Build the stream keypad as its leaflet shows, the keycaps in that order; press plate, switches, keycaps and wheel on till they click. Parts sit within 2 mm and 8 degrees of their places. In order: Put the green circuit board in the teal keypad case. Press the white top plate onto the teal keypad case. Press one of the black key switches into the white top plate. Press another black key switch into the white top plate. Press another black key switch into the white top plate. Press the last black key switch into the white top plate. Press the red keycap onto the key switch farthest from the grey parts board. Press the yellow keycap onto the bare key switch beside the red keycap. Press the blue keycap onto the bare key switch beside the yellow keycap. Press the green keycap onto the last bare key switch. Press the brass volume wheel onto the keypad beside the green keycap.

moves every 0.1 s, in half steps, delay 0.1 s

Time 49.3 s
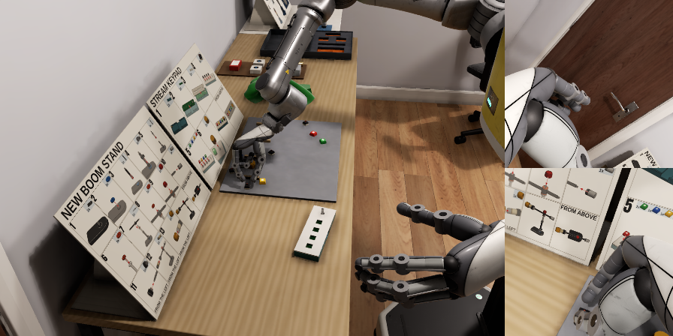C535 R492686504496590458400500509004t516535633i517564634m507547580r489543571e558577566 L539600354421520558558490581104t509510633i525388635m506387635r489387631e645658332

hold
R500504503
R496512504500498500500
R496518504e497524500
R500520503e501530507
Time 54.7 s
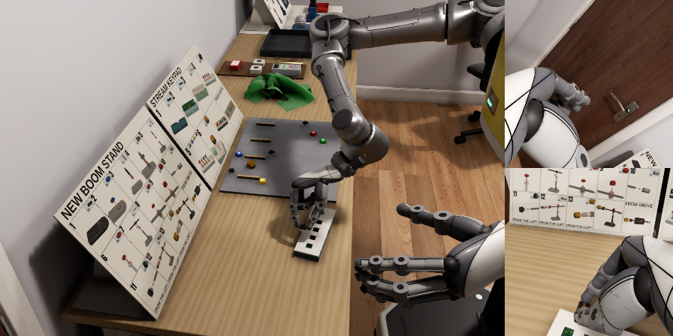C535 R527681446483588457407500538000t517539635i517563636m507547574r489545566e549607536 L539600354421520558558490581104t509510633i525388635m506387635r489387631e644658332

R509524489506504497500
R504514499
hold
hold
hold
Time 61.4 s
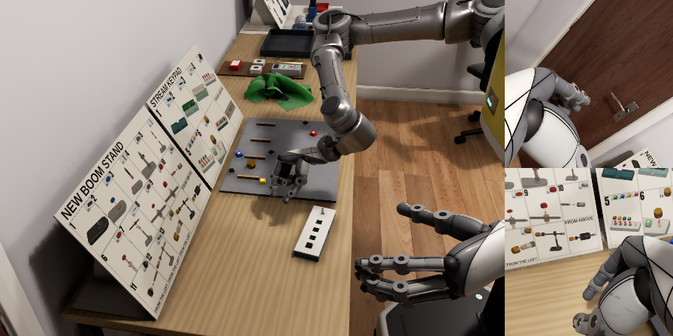C535 R511674471458578454427500568009t516533634i516569636m507547580r489543571e555606557 L539600354421520558558490581104t509510633i525388635m506387635r489387631e645658332

R447500589499532501500
R446498591503532497500
R446498591504532493500
R444500589506532489500
R444504589509532486500
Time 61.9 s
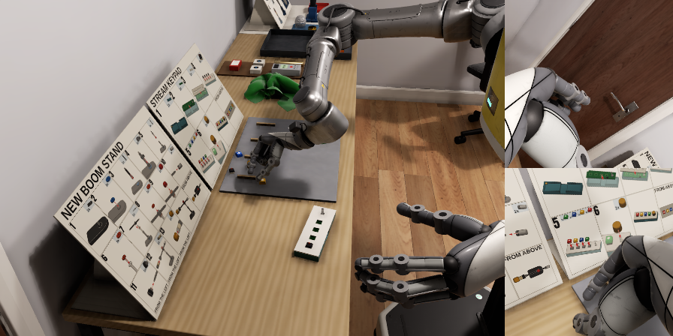C535 R497675496447579469450500586009t516532634i516569636m507547580r489543571e559605565 L539600354421520558558490581104t509510633i525388635m506387635r489387631e645658332

R447514584510532482500
R450524578509530480500
R459530564506526480500
R469532549505520485500
R482530528503512492500
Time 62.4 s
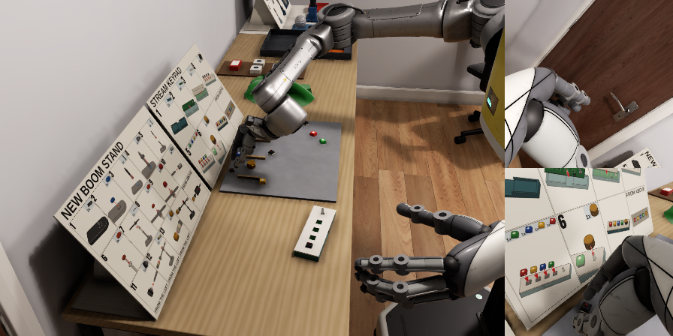C535 R483680517455588488475500597009t516532634i516569636m507547580r489543571e558605564 L539600354421520558557490581104t509510633i525388635m506387635r489387631e645658332

R493524515502506496500
R500512506
R503504503
hold
hold
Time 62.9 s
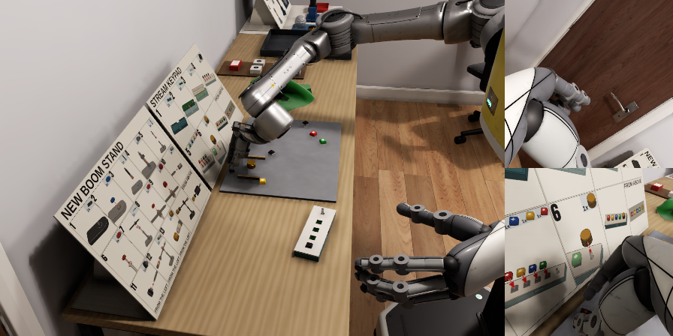C535 R481686521459591492481500598009t516532634i516569636m507547580r489543571e557607562 L539600354421520558558490581104t509510633i525388635m506387635r489387631e645658332

hold
R504504504500502500500
R507512507
R506518506
R503520506
R503516503
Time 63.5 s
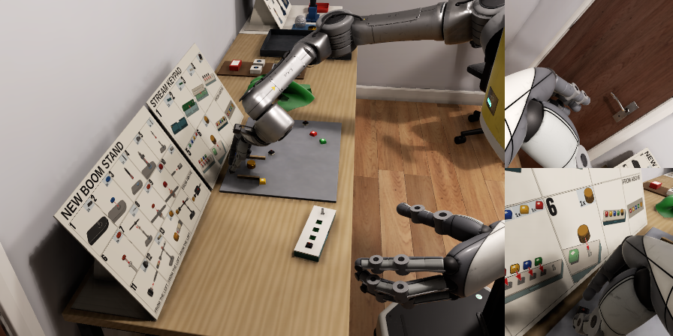C535 R482689522458591492482500598009t516532634i516569636m507547580r489543571e558609561 L539600354421520558558490581104t509510633i525388635m506387635r489387631e645658332

R503510503
R501504501
hold
hold
hold
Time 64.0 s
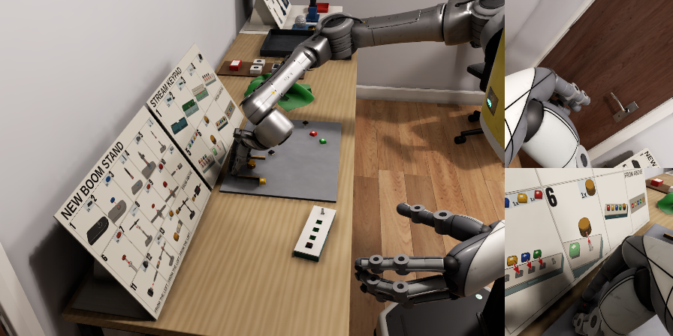C535 R481691522458591492481500598009t516532634i516569636m507547580r489543571e558610561 L539600354421520558558490581104t509510633i525388635m506387635r489387631e645658332

Rt500503500i500496500
Rt501504500i501494500
Ri501494500
Rt501504500i501494500
Rt500501500i500497500
Rt500503499i500495498m500500499r500500499
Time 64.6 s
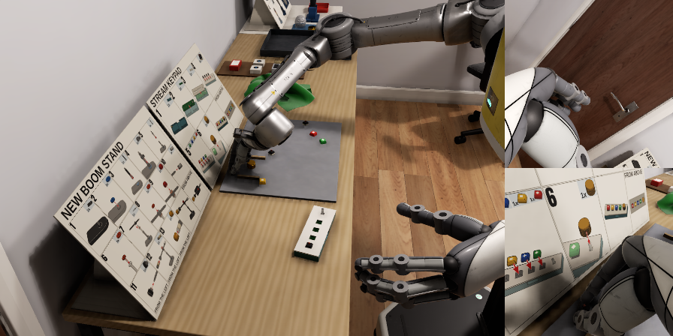C535 R481691522458591492481500598002t516536634i517563636m507547580r489543571e558610561 L539600354421520558558490581104t509510633i525388635m506387635r489387631e645658332

Rm500500497r500500497
Rt501506499i501494499m500500496
Ri501495499r500500497
Rm500500497r500501497
Rm500500497
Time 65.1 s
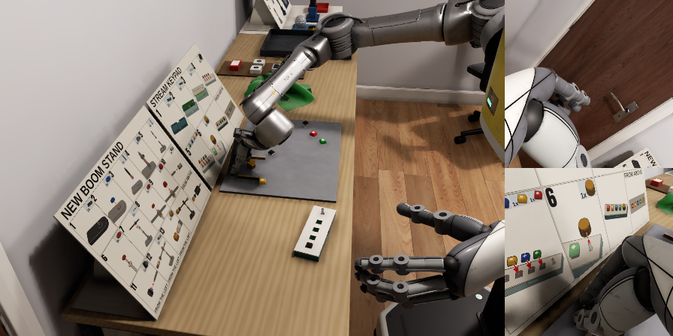C535 R481691522458591492481500598001t516536634i517561636m507547576r489543568e558610561 L539600354421520558558490581104t509510633i525388635m506387635r489387631e645658332

hold
R501496501
R501492501
R501484501
R503478503
R504474502
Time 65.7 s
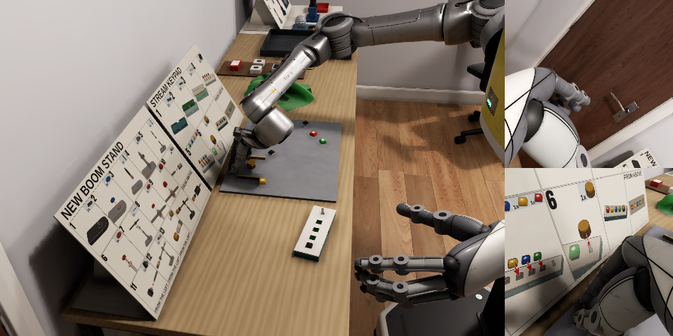C535 R481689522458591492482500598001t516536634i518561636m507547574r489544566e558609562 L539600354421520558558490581104t509510633i525388635m506387635r489387631e645658332

R503476500
R500480500
R501488501
hold
hold
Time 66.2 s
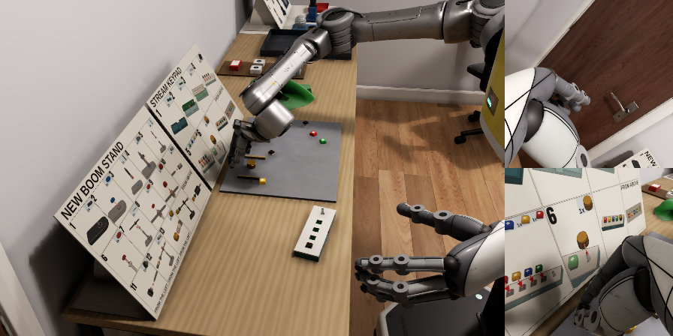C535 R482685522458591492481500598001t516536634i518561636m507547574r489544566e558606563 L539600354421520558558490581104t509510633i525388635m506387635r489387631e645658332

R501498501
hold
R504494499
R509488495500498503500
R514480486498492507500
R523474475497486511500
R533468460495482515500
